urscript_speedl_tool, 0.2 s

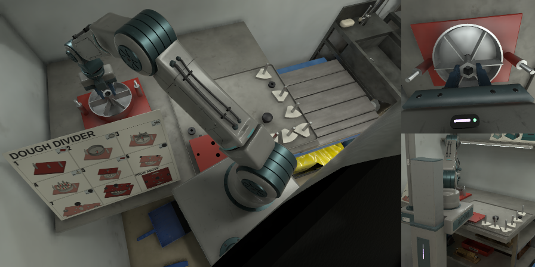R -348 716 514, 0 100 0, 91 1 41, 34. Base. Camera 809, 2 90 43, 100 -2 0

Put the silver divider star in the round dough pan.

speedl(in_tool([0.003, -0.006, 0.033, 0.00, 0.00, 0.00]), a=5)
rq_move(201)
set_base([0.000, 0.000, 0.00])
